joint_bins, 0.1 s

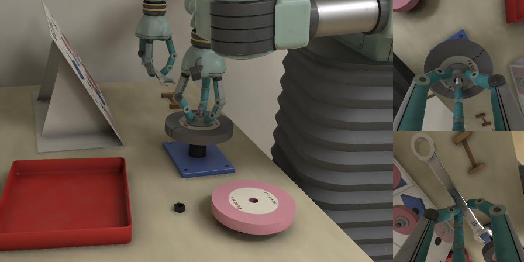R joints 87 50 -91 104 -126 105 71, 488 -272 123, 0 0 -100, -64 77 0, 9, tips 0 -5 145, 24 12 146, -5 3 145. L joints 85 14 -93 110 -130 107 72, 406 -3 111, 0 0 -100, 99 17 0, 30, tips 0 23 146, 20 -11 146, -21 -12 146. Torso joints 430. Base. Camera 590 954 493, -17 -90 -40, -99 16 6

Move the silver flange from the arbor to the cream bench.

128 128 128 128 128 128 128 27 128 128 128 128 128 128 128 128 128 131 128 130 128 131 130 127 28 128 128 128 128 128 128 128 128 128 128 128 128 128
